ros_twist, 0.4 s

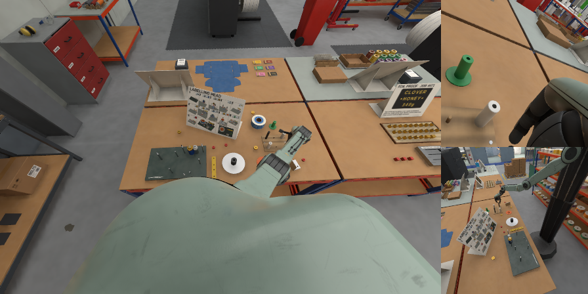R 375 -698 98, 0 0 -100, 50 -87 0, 13, tips 20 34 149, 20 79 150, 8 52 90, -13 48 80. Base. Head -26 59. Camera 90 -30 944, 45 -23 -86, -45 -89 0

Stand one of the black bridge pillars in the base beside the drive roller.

twist: {linear: {x: -0.002, y: -0.001, z: -0.013}, angular: {x: 0.00, y: 0.00, z: 0.00}}
gripper: {position: 0.003}
thumb: {thumb_x: 0.000, thumb_y: 0.021, thumb_z: 0.002}
index: {index_x: 0.004, index_y: -0.016, index_z: 0.001}
middle: {middle_x: 0.000, middle_y: 0.000, middle_z: 0.000}
ring: {ring_x: 0.000, ring_y: 0.000, ring_z: 0.000}
cmd_vel: {linear: {x: 0.000, y: 0.000}, angular: {z: 0.000}}
head: {pan: 0.00, tilt: 0.00}
